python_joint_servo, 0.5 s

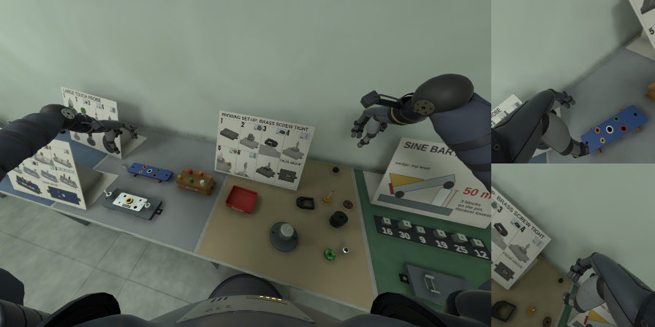R joints 50 66 -31 116 58 -90 44, 519 -360 333, 0 0 -100, 98 -18 0, 29, tips 15 25 125, 24 69 126, 7 69 125, -10 40 66, -21 39 59. L joints 78 62 -85 58 104 -48 -27, 639 508 203, 0 0 -100, -96 27 0, 81, tips 15 1 124, 24 -95 125, 6 -95 125, -10 -40 66, -21 -39 60. Torso joints 821. Base. Head 0 50. Camera 125 0 678, 64 0 -76, 0 -100 0
right.servo_j([0.876, 1.158, -0.535, 2.024, 1.008, -1.578, 0.771])
right.gripper.move(0.029)
right.move_thumb(0.015, 0.025, 0.125)
right.move_index(0.024, 0.069, 0.126)
right.move_middle(0.007, 0.069, 0.125)
right.move_ring(-0.010, 0.040, 0.066)
right.move_little(-0.021, 0.039, 0.059)
left.servo_j([1.367, 1.084, -1.485, 1.013, 1.814, -0.841, -0.463])
left.gripper.move(0.081)
left.move_thumb(0.015, 0.001, 0.124)
left.move_index(0.024, -0.095, 0.125)
left.move_middle(0.006, -0.095, 0.125)
left.move_ring(-0.010, -0.040, 0.066)
left.move_little(-0.021, -0.039, 0.060)
torso.move(0.821)
base.move(0.000, 0.000, 0.000)
head.move(-0.001, 0.871)

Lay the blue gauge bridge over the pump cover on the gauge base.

right.servo_j([0.878, 1.154, -0.538, 2.019, 1.005, -1.579, 0.769])
left.servo_j([1.219, 1.073, -1.490, 1.072, 1.792, -0.679, -0.422])
left.move_ring(-0.010, -0.041, 0.066)
left.move_little(-0.021, -0.039, 0.059)
